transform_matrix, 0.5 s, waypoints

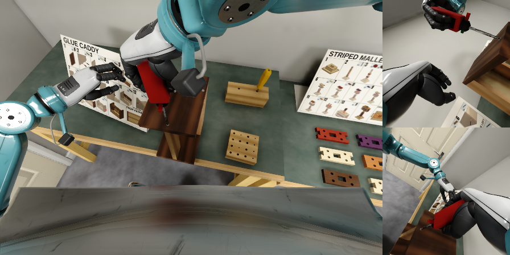R 309 69 1232, 4 1 -100, 43 90 3, 34, tips -1 23 121, 21 68 124, 6 76 126. L 423 208 1125, 63 -42 -65, -32 62 -72, 21, tips 15 -29 124, 21 -64 126, 4 -65 125. Base. Head 0 62. Camera 95 1 1479, 47 0 -88, 0 -100 0
right matrix: -0.900 0.433 0.044 0.309 0.434 0.901 0.008 0.069 -0.036 0.026 -0.999 1.232; gripper: 0.034; thumb: -0.001 0.023 0.121; index: 0.021 0.068 0.124; middle: 0.006 0.076 0.126
left matrix: -0.704 -0.323 0.632 0.423 -0.663 0.619 -0.422 0.208 -0.255 -0.716 -0.650 1.125; gripper: 0.021; thumb: 0.015 -0.029 0.124; index: 0.021 -0.064 0.126; middle: 0.004 -0.065 0.125
base: 0.000 0.000 0.000
head: 0.000 1.084

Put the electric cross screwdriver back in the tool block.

right matrix: -0.894 0.447 0.043 0.308 0.446 0.895 -0.020 0.067 -0.047 0.001 -0.999 1.233; gripper: 0.019; thumb: 0.018 0.068 0.103; index: 0.020 0.041 0.113; middle: 0.005 0.056 0.119
left matrix: -0.704 -0.323 0.632 0.423 -0.662 0.619 -0.422 0.207 -0.255 -0.716 -0.650 1.125; thumb: 0.015 -0.028 0.125
